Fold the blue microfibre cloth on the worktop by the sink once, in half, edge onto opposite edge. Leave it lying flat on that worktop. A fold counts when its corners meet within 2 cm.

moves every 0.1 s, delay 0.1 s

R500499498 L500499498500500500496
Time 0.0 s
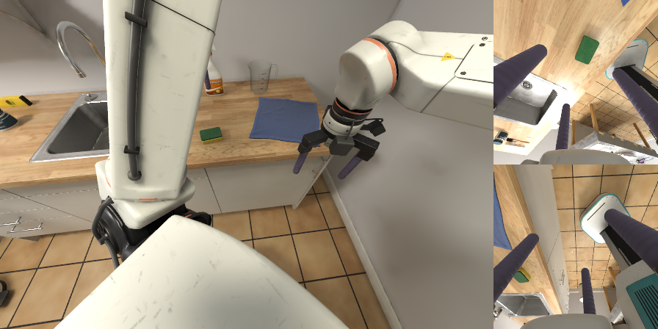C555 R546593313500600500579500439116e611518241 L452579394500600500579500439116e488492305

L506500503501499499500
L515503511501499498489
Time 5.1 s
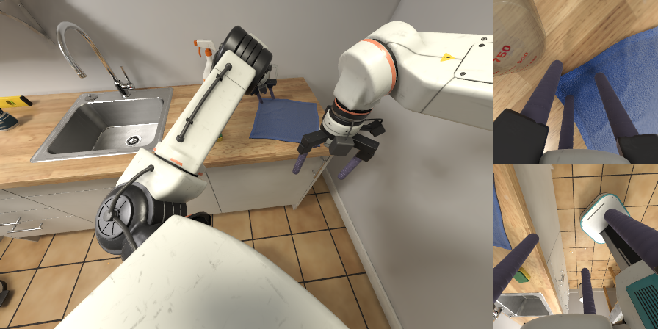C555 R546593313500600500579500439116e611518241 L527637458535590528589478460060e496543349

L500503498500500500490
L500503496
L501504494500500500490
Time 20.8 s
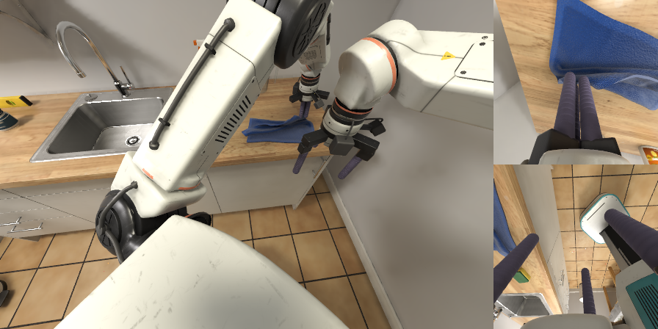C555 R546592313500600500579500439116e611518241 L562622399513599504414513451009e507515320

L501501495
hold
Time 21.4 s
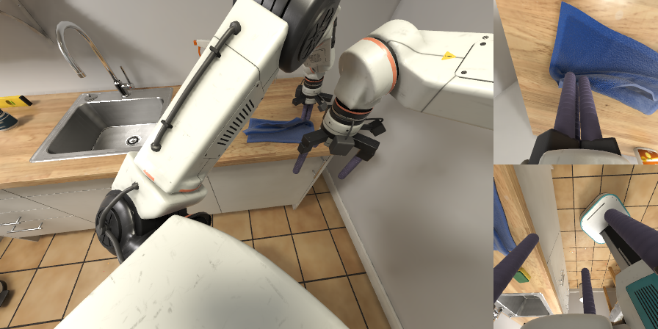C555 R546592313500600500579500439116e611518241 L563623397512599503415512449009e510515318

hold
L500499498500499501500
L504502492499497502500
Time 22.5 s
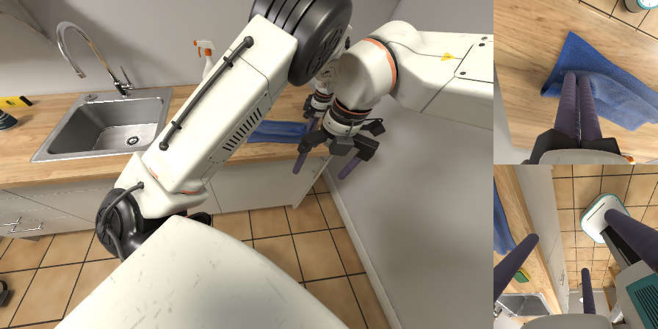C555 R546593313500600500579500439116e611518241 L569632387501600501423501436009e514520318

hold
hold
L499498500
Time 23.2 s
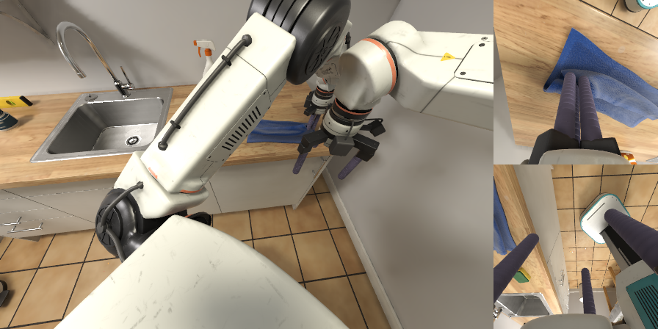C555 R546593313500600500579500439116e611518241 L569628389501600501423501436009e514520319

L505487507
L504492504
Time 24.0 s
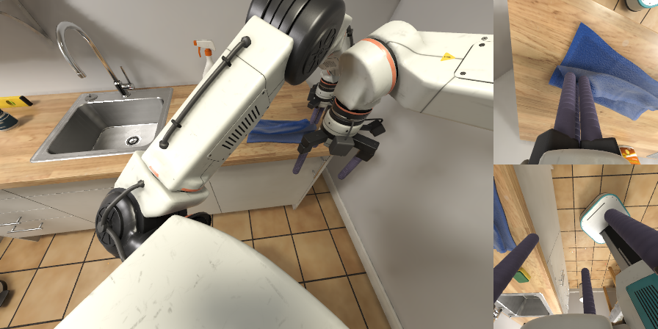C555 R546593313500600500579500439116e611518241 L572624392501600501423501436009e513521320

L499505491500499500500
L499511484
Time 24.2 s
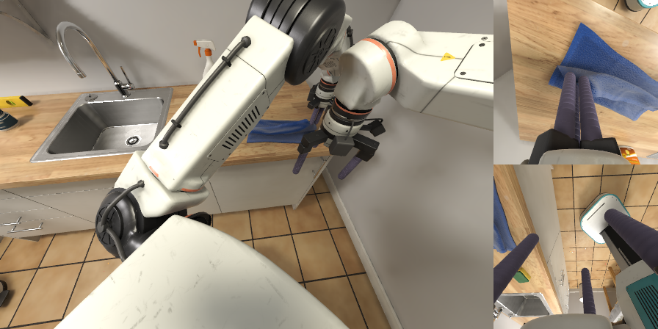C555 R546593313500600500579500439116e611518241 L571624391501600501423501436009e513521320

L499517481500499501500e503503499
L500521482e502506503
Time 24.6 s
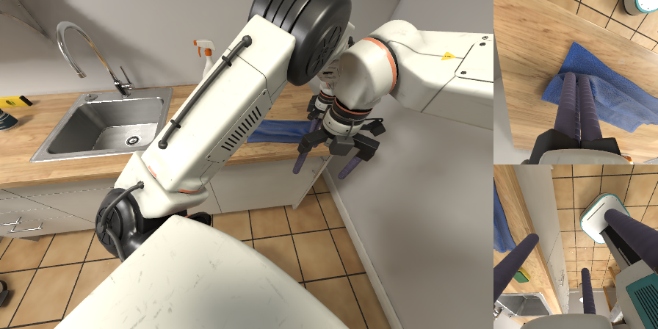C555 R546592313500600500579500439116e611518241 L572632384500600500424500435009e514520319

L500506497500499500500e500505505
hold
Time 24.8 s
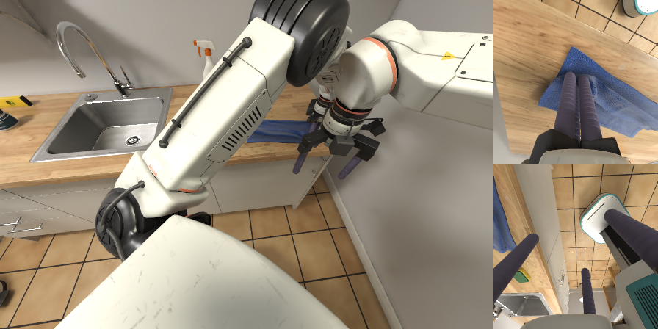C555 R546592313500600500579500439116e611518241 L572635383500600500425500434009e514521319

hold
hold
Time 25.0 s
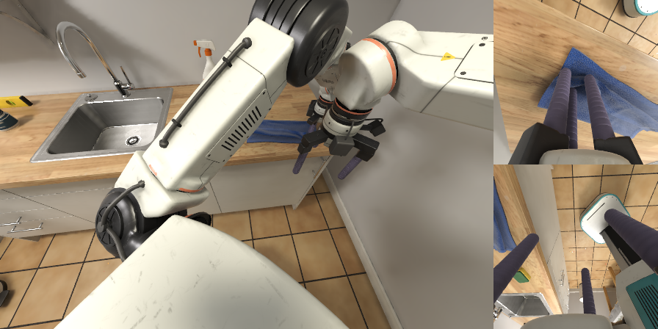C555 R546593313500600500579500439116e611518241 L572635383500600500425500434039e514521319

hold
L499499501500500500540
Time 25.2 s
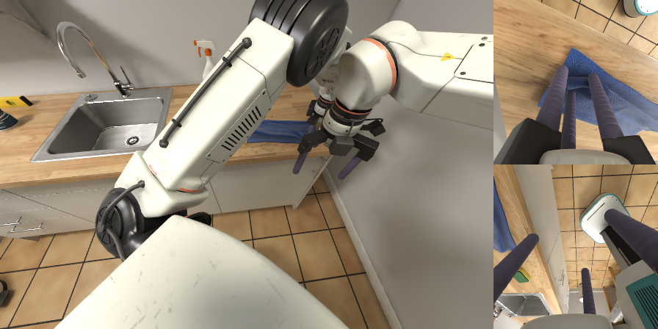C555 R546593313500600500579500439116e611518241 L572635383500600500425500434040e514521320

L503499508
L507499513500500500520
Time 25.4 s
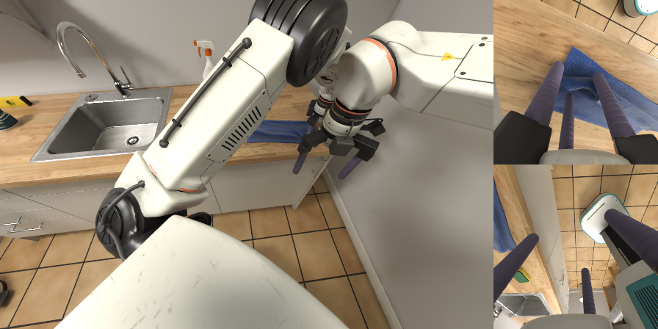C555 R546593313500600500579500439116e611518241 L572635384500600500425500434070e514521320

L508501505
L508503493500500499482
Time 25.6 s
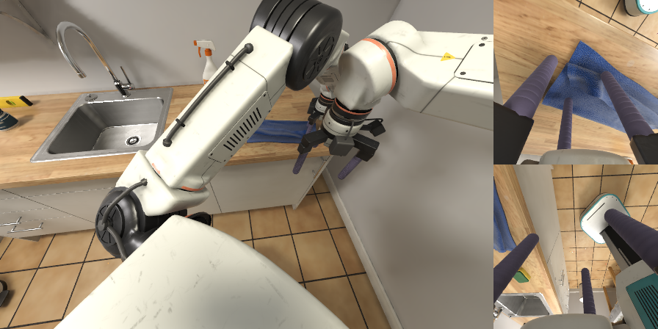C555 R546593313500600500579500439116e611518241 L574635387500600500425500434078e515524322

L511501482e503502498
L513498478501500500500e499500501
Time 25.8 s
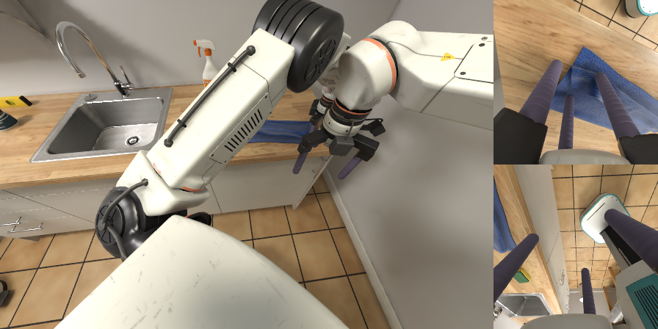C555 R546593313500600500579500439116e611518240 L576636384500600499425500434062e515525321

L508498484e495501507
Le493504512
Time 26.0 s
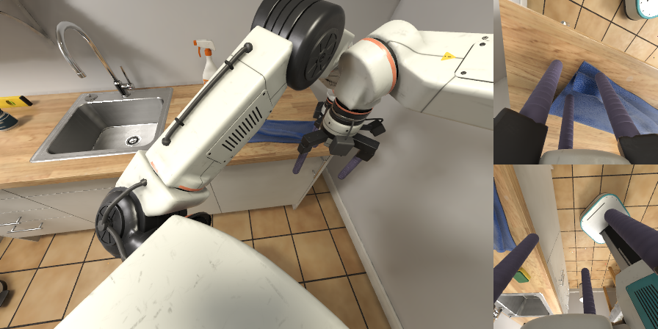C555 R546592313500600500579500439116e611518241 L579636380500600500425500434062e515524321

Le492506515
L499500500e491506515
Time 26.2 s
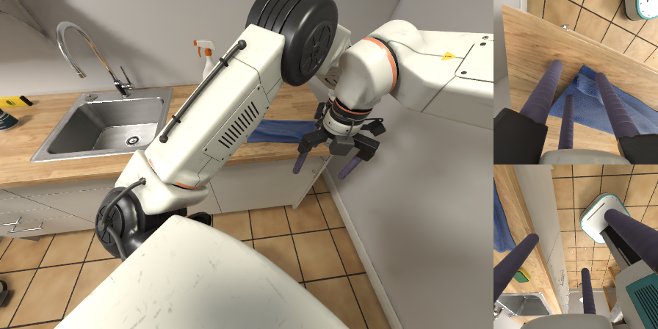C555 R546592313500600500579500439116e611518241 L579636380500600500425500434062e513523323

Le491506515
L501499496500500500486e493506513
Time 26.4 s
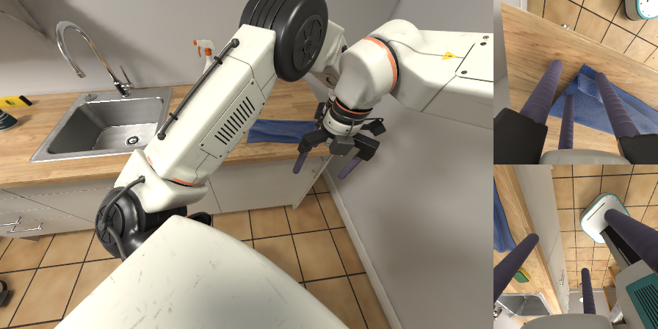C555 R546592313500600500579500439116e611518240 L579636379500600500425500434062e511524326

L507498487e498504506
L511497480500500500478e505502497
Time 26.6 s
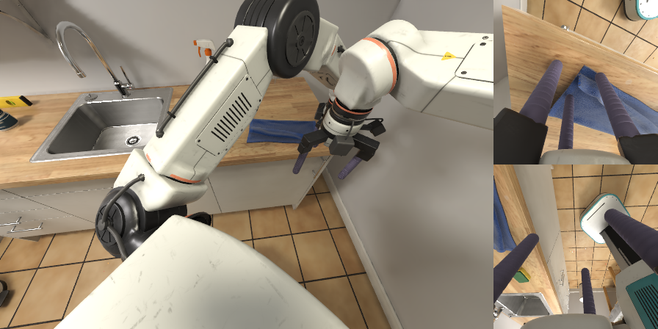C555 R546592313500600500579500439116e611518240 L580636378500600500425500434062e509524328

L511495480
L509491484
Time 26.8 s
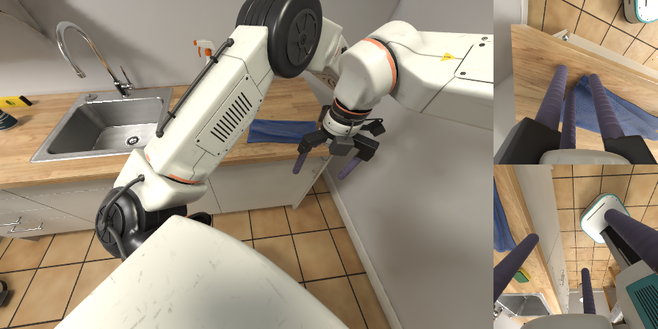C555 R546593313500600500579500439116e611518240 L583636374500600500425500434040e510524327

L507483489
L503475494
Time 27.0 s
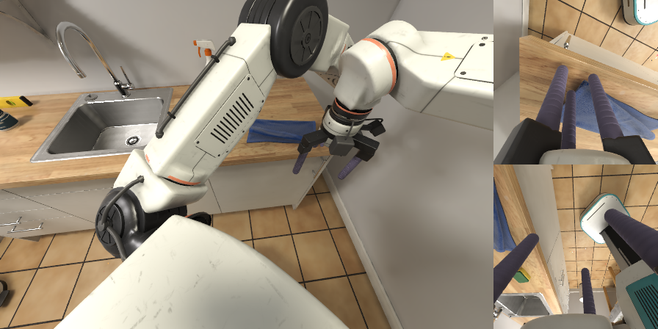C555 R546593313500600500579500439116e611518241 L584634371500600500425500434040e510523326

L496469504
L490471509
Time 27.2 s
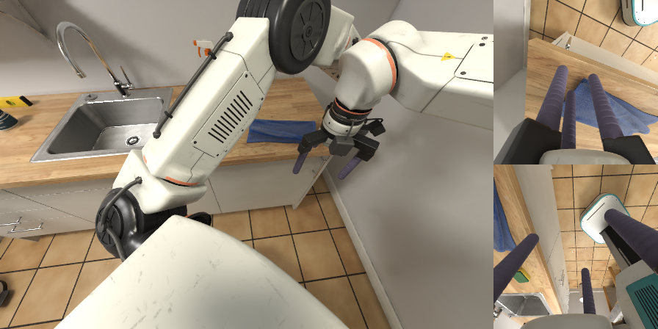C555 R546593313500600500579500439116e611518241 L585627370500600500425500434040e510520324

L492482507
hold
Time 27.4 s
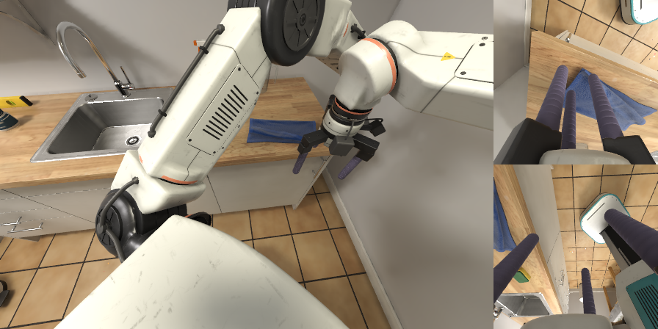C555 R546592313500600500579500439116e611518241 L583622373500600500425500434040e507518324

hold
hold
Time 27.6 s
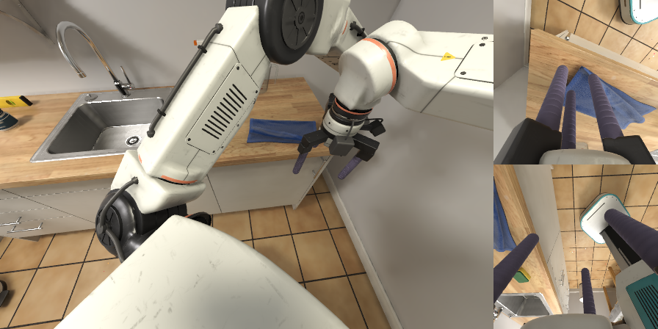C555 R546592313500600500579500439116e611518241 L583621373500600500425500434040e507517324

hold
L491499506501500499504
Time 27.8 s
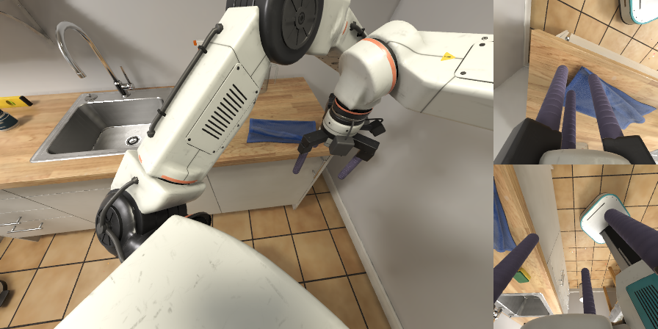C555 R546593313500600500579500439116e611518241 L583622373500600500425500434040e506517324

L483499515501500498510
L476500523502500497500
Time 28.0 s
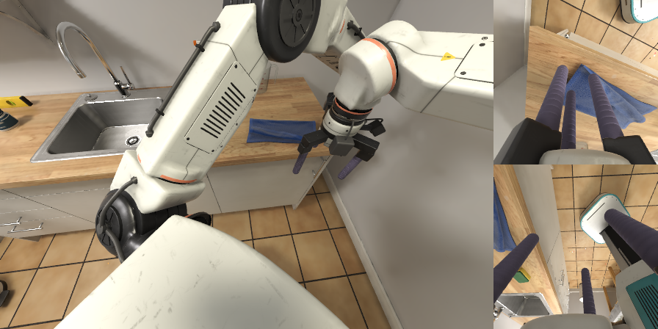C555 R546593313500600500579500439116e610518241 L580622375501600501425501434047e505517325

L471502528503500497508
L469504531503500496500
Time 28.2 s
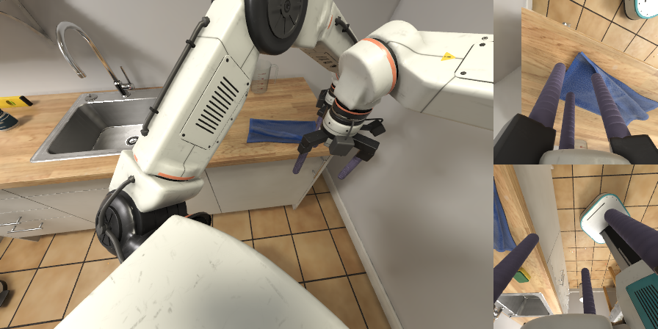C555 R546592313500600500579500439116e611518241 L575622381503600502425504434055e502515327

L469506533503500496507
L469508532504500496500
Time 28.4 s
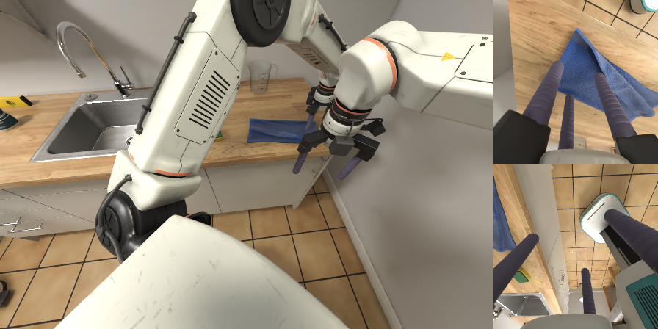C555 R546592313500600500579500439116e611518241 L568623388506600504425507434063e497514330

L469512531505500496500
L474516524504500496500
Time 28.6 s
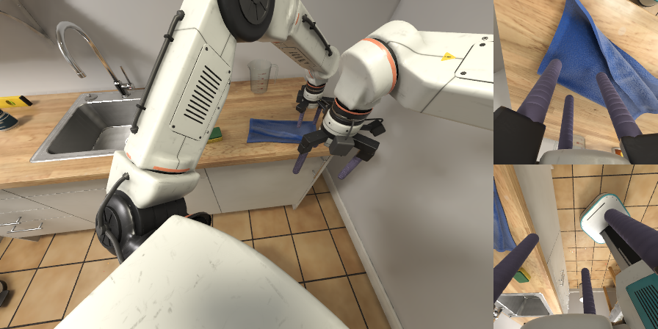C555 R546593313500600500579500439116e611518240 L562626395509599508425512435065e491514333

L479519517503500496500
L486518509
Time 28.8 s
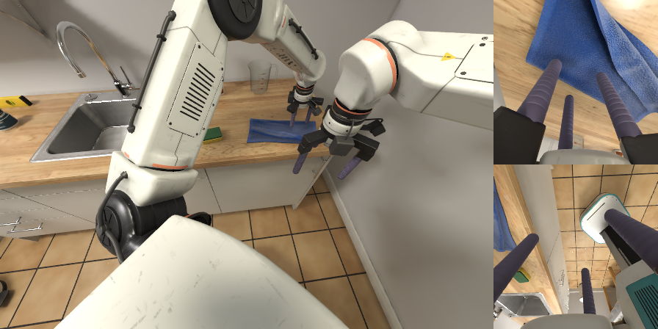C555 R546592313500600500579500439116e611518240 L556630400512599510426516435065e487515336

L491515500
L492508489
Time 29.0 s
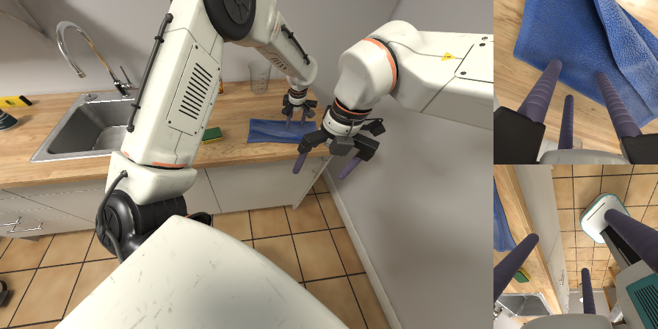C555 R546593313500600500579500439116e611518240 L554634402514598511426517435065e485516338

L490503480
L489498476501500500500
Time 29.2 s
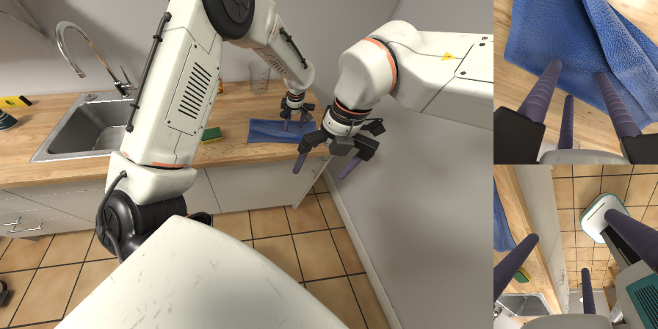C555 R546593313500600500579500439116e611518240 L551636399514598511426517435065e484515338

L488498476
L488499477
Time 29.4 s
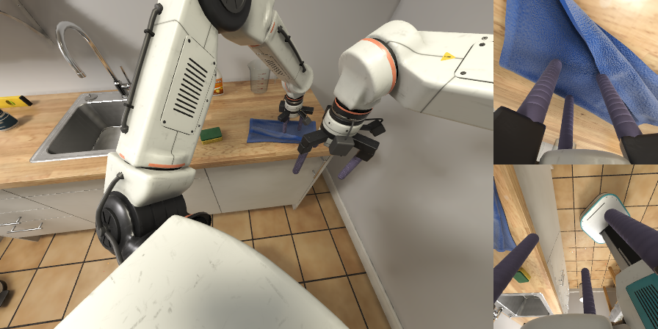C555 R546592313500600500579500439116e611518241 L549636394514598512426518435065e483512336

L488499478
L489498477
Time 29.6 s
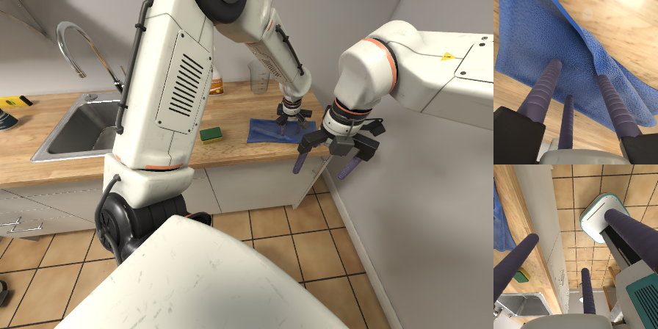C555 R546592313500600500579500439116e611518241 L546636389514598512426518435065e482509333

L489497477
L488496477e499490488
